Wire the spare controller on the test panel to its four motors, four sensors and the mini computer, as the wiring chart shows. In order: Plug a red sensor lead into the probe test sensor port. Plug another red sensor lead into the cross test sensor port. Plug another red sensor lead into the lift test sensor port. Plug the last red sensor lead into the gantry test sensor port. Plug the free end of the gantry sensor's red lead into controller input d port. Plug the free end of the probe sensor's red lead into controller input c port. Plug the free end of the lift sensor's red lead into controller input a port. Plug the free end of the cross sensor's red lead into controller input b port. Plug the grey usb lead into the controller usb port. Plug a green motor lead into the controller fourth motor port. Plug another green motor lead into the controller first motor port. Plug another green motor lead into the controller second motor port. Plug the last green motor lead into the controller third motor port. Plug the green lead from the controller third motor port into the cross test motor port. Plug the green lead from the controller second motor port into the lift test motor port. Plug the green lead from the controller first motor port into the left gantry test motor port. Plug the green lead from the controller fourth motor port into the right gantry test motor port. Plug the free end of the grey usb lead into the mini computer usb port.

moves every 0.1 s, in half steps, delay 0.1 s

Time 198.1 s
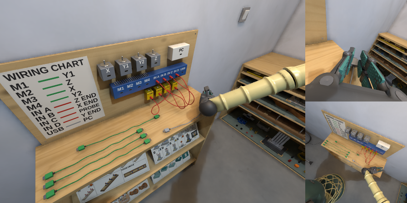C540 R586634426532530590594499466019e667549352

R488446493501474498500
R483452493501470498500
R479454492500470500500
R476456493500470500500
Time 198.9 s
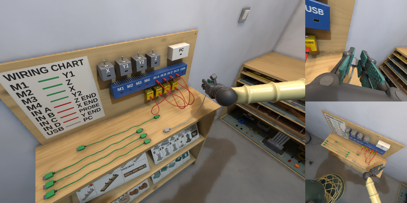C540 R578613423494531595600498506019e692564330

R460454488502468501500
R456458488500468500500
R454462491500470500500
R454470496502470501500
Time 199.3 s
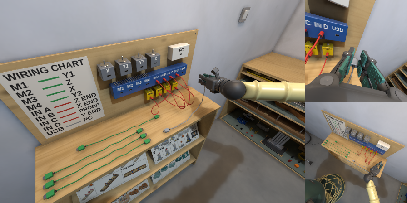C540 R569603421473531591596498529019e696570325

R454482503502470501500
R450490517500472500500
R447496531500474500500
R453500532500480500500
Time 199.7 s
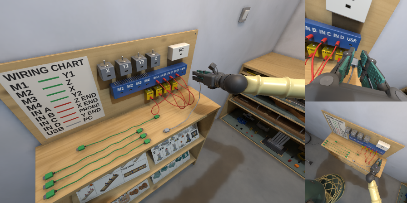C540 R559599423455530584588498548019e693565328

R466502526500486500500
R484500516
hold
hold
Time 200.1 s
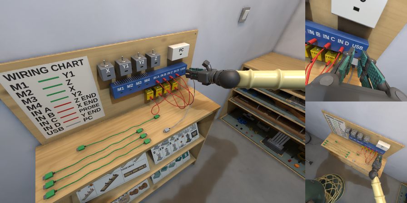C540 R553599428448530580583498555019e690559332

hold
R495500504
R489500510499500502500
R486498515499502502500
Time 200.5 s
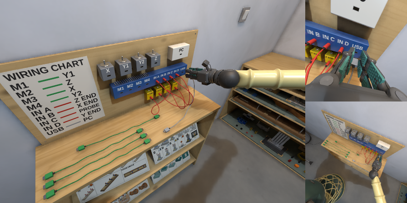C540 R552599429448530580583498555019e689557333

R485498517
R487498513502500501500
R492498509
hold
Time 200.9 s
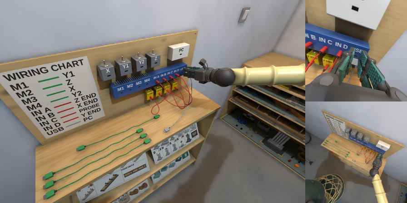C540 R550599433448529580584499554019e685554336

R497498501
hold
hold
hold
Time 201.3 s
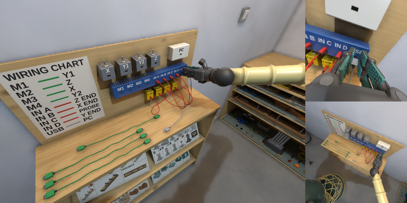C540 R549599433448529580584499555019e685553337

R497498501
R495498504
R494498506
R495500504
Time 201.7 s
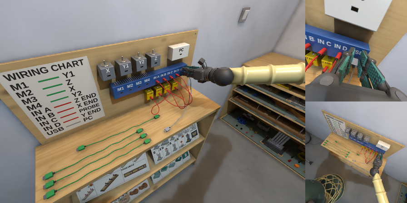C540 R549599434448529580584499555019e684552337

R497500505
hold
R498500503500502500500
hold
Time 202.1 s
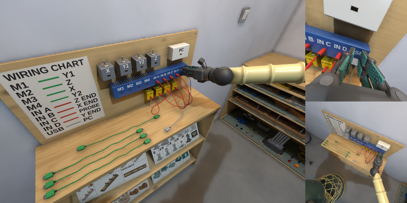C540 R549599434448529580584500554019e684552338

hold
R496500502
R495500504
R493500508
R492500509
